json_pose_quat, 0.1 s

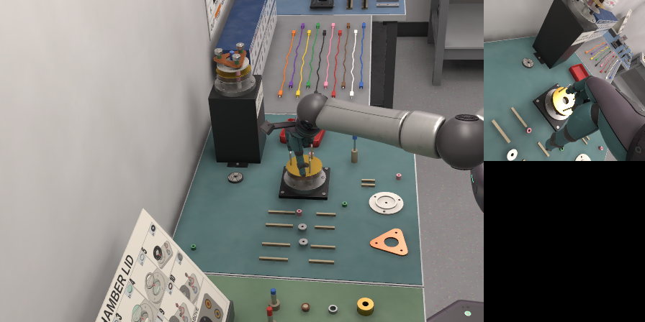R 574 43 161, 0 0 -100, 44 -90 0, 66, tips 15 -9 124, 15 100 125, 6 44 73, -10 40 65, -21 39 59. Base. Camera 308 1378 1180, 23 -77 -60, -97 -23 -8
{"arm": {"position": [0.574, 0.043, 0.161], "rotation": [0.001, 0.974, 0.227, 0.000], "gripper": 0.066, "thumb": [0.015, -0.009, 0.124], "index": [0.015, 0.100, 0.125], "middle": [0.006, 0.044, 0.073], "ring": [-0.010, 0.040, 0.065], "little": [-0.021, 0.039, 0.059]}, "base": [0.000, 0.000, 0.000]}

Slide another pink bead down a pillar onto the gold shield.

{"arm": {"position": [0.570, 0.054, 0.155], "rotation": [0.001, 0.979, 0.203, 0.000], "gripper": 0.049, "thumb": [0.015, 0.004, 0.125], "index": [0.015, 0.090, 0.126], "middle": [0.006, 0.044, 0.075], "ring": [-0.010, 0.040, 0.066], "little": [-0.021, 0.038, 0.059]}}
